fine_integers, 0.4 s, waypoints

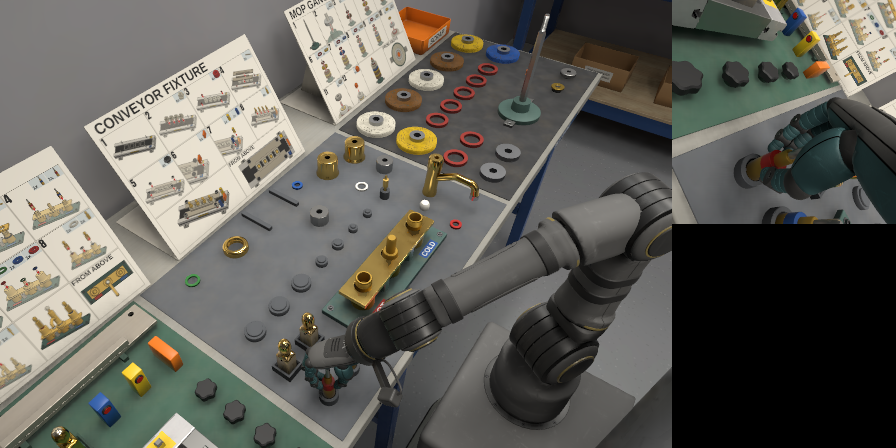R 313 252 50, 0 -1 -100, 92 39 0, 13, tips 13 26 104, 20 52 105, 5 52 105. Base. Camera 85 541 779, 41 -56 -72, -81 -59 -1
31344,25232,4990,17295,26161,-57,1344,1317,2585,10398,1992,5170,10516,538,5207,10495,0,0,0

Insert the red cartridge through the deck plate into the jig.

32489,21551,13902,17445,26125,-121,32,1399,3510,10140,1973,4770,10411,522,4730,10307,2,1,1
